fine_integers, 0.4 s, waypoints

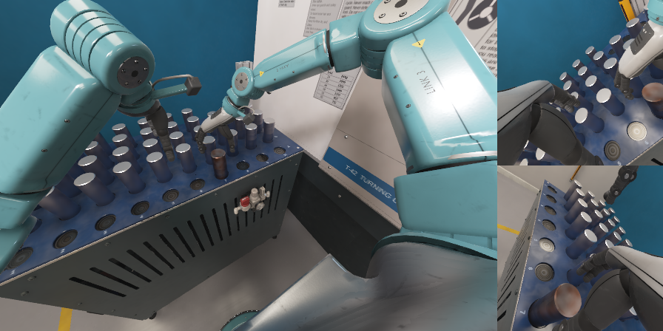R 549 -177 1066, 0 0 -100, 54 84 0, 80, tips 15 -2 124, 24 95 126, 6 93 125. L 506 -39 1171, 0 0 -100, -100 0 0, 96, tips 15 12 123, 21 -106 124, 4 -106 125. Camera 127 -43 1403, 62 -37 -69, -52 -86 0
54938,-17715,106581,-8771,-30122,-25,8020,1529,-160,12432,2386,9461,12562,589,9261,12528,50555,-3876,117059,22229,-22199,-7,9600,1513,1194,12311,2121,-10563,12425,409,-10616,12530

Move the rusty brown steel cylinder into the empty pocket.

54888,-17609,101737,-8777,-30121,-39,6705,1532,650,12432,2384,8865,12553,688,8700,12529,50526,-3884,117078,22225,-22203,-4,9600,1513,1194,12311,2121,-10562,12426,409,-10615,12531
